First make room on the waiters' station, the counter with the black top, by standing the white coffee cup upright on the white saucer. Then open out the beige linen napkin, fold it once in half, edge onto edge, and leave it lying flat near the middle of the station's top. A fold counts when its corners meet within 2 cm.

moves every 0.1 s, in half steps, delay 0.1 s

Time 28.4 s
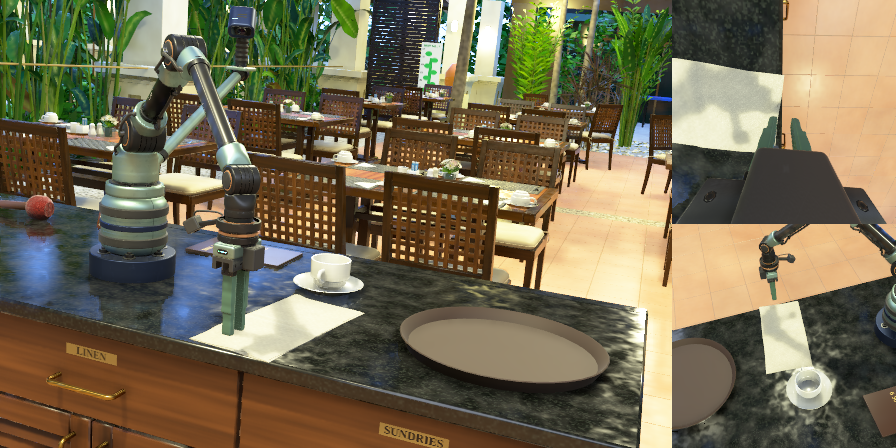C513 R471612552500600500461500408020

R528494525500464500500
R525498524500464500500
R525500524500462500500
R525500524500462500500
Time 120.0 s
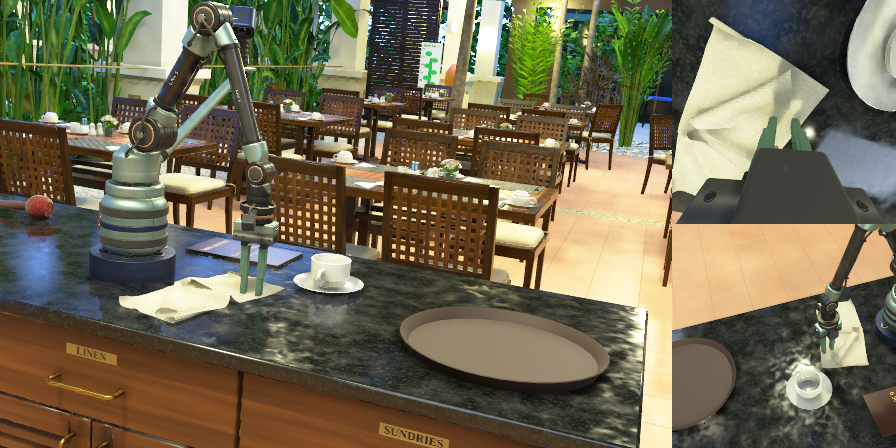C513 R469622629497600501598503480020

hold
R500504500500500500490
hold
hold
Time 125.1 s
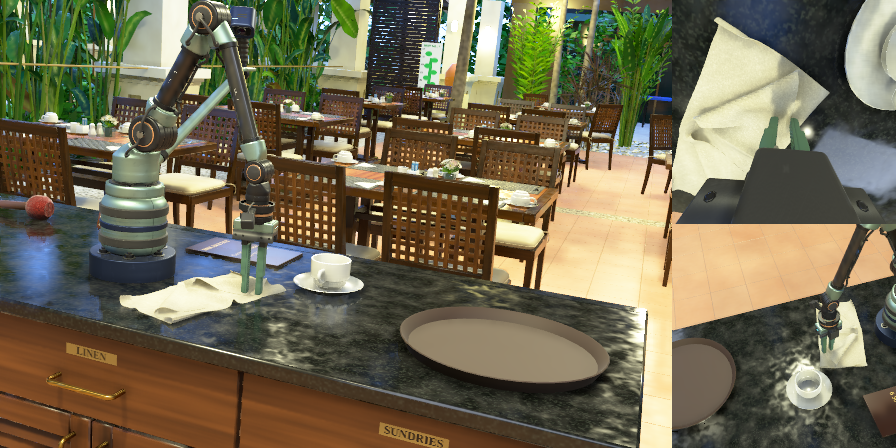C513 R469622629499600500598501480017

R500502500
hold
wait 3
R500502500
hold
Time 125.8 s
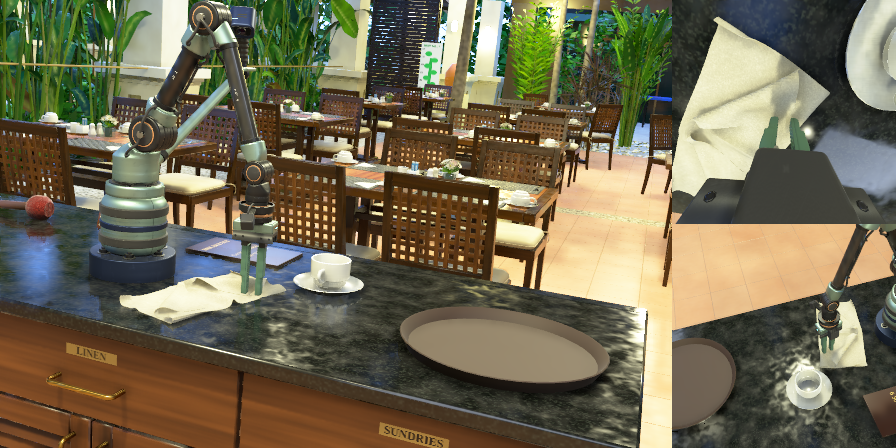C513 R469622629499600500598501480017

R500502500
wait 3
R500502500499500498500
R500502500498500496500
R500502500498500496500
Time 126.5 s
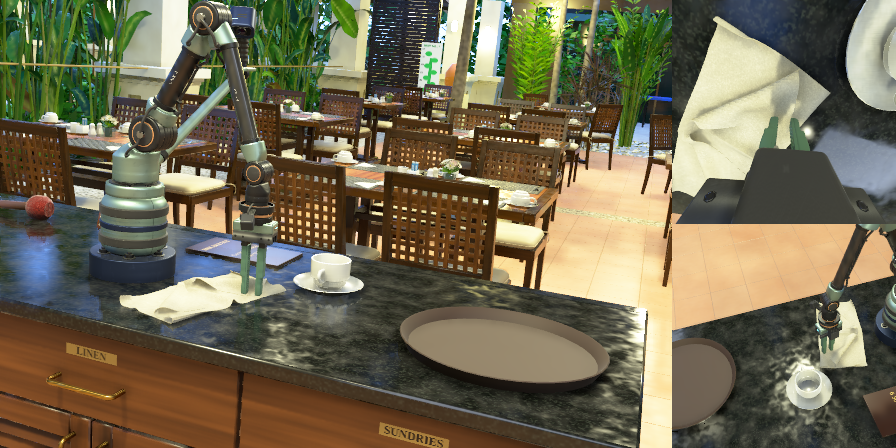C513 R469622629500600500598500480017

hold
hold
R500502500500500500492
hold
hold
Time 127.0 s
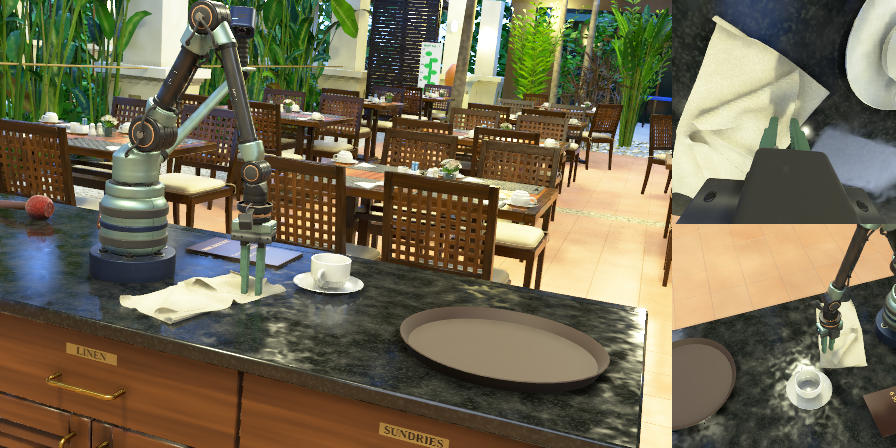C513 R469622629501600500598499480017

hold
R500504500500500500495
hold
R498504501
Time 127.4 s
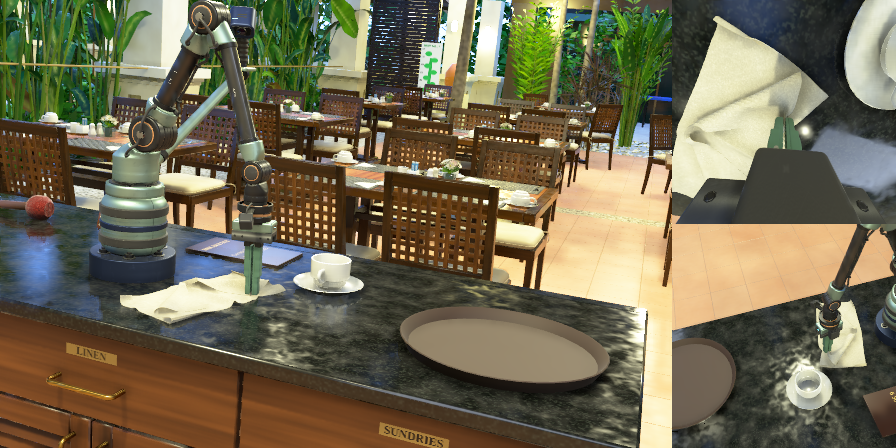C513 R469622629501600500598499480002

R498502501
hold
R498502501500500500509
hold
hold
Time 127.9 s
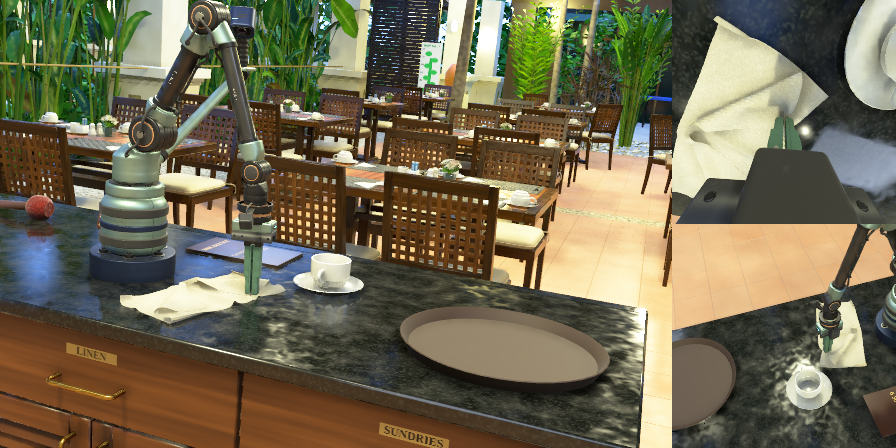C513 R469622629501600500598499480003

hold
hold
hold
R496484506501508502500
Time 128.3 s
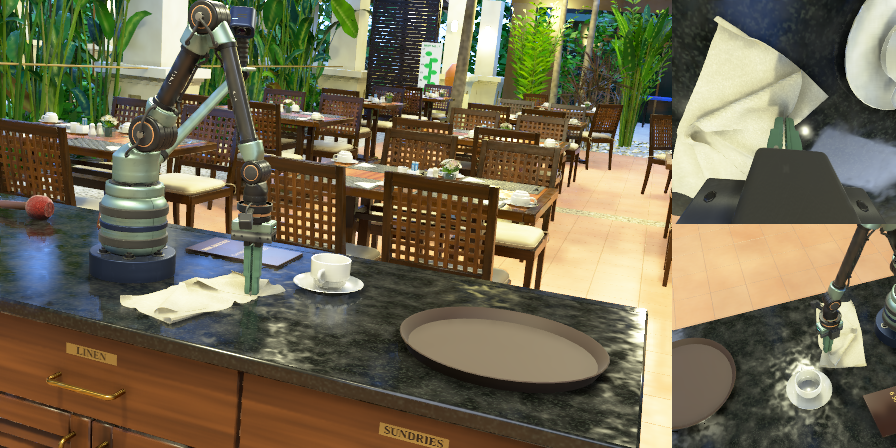C513 R469622629501600500598499480003

R494466511501516502500
R494462511501518502500
R495468509501514502500
R496482506500508500500
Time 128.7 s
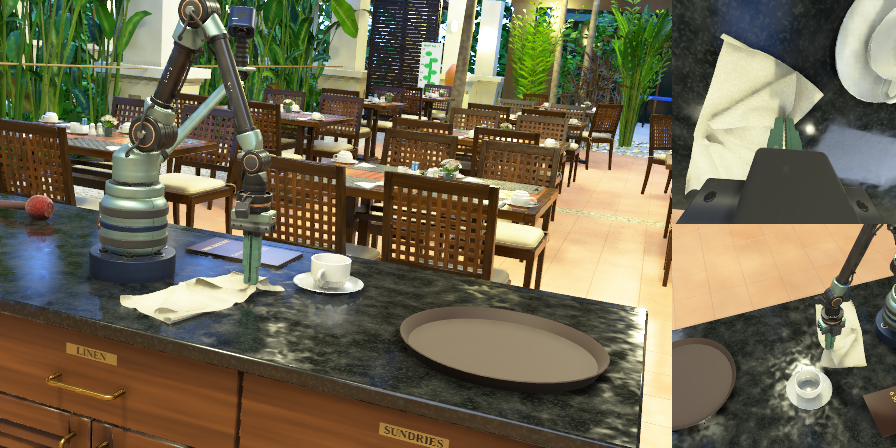C513 R468617631500600500596500471003

hold
hold
hold
R506508493501492502500
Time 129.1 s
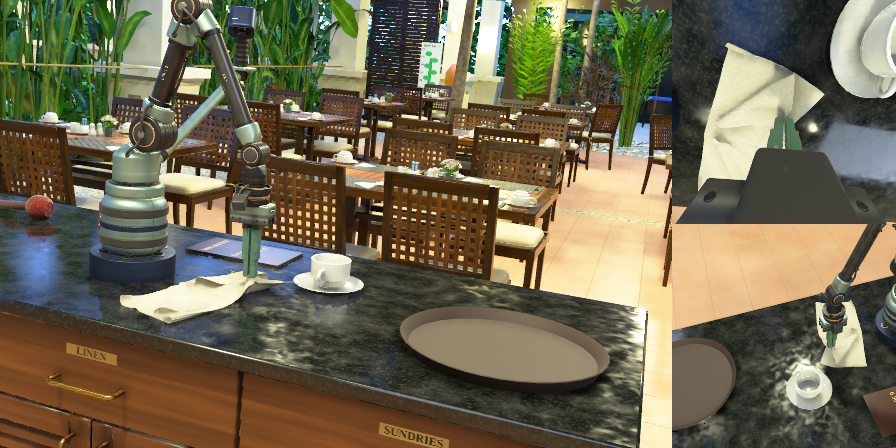C513 R467614632500600500595500468003

R512522482501478502500
R512530482501478502500
R507530491
R503524497500498500500
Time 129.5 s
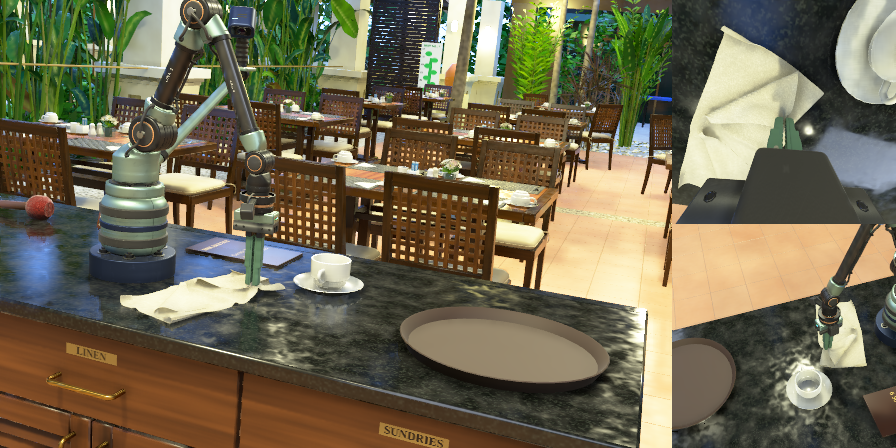C513 R469619629499600501598501479003

R500516500
R500508500
R500504500
R500502500500500500517
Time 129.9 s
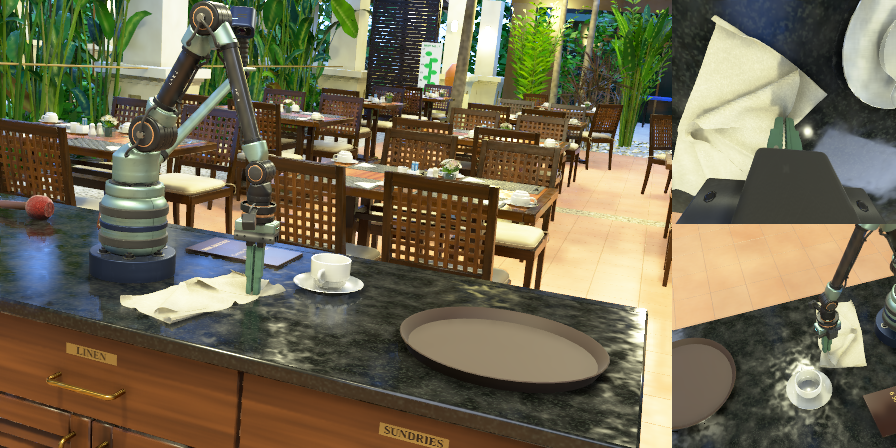C513 R470622629499600500598501480003

hold
hold
R500500500
hold
